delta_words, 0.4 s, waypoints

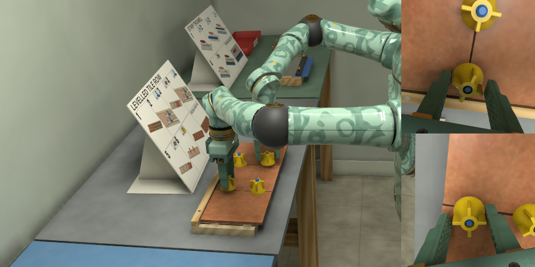R 114 734 1586, 0 100 0, -99 0 -13, 42. L -4 734 1458, 0 100 -1, -32 0 -95, 42. Base. Camera 799, -4 38 92, 99 10 0

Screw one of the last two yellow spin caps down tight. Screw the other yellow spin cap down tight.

R up 1 ccw 32 L down 1 ccw 32 B500500500
